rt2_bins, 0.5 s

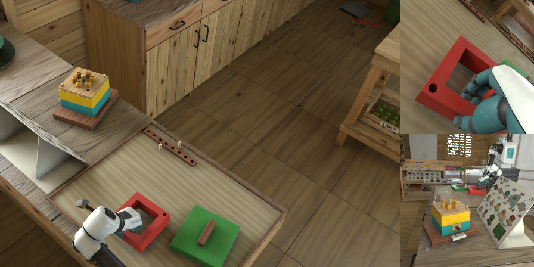R 433 -437 71, 0 1 -100, 2 -100 -1, 19, tips 16 26 127, 23 61 123, 4 61 120, -10 40 66, -22 39 59. Base. Camera -96 40 1288, 37 -59 -72, -79 -61 10

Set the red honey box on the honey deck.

0 127 129 148 128 128 128 244 128 128 128 128 128 128 128 128 128 128 128 128 128 128 128 128 128 128
